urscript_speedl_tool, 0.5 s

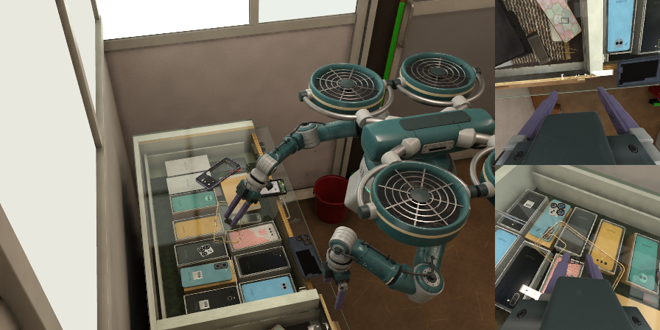R -58 1287 1114, -52 79 -32, -53 -1 85, 32. L 239 1228 791, 0 100 0, -22 0 98, 80. Camera 1305, 0 68 73, 100 0 0

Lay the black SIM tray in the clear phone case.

speedl(in_tool([0.000, 0.000, 0.000, 0.00, 0.00, 0.01]), a=5) # right
rq_move(118) # right
speedl(in_tool([0.000, 0.000, 0.000, 0.00, 0.00, 0.00]), a=5) # left
rq_move(0) # left
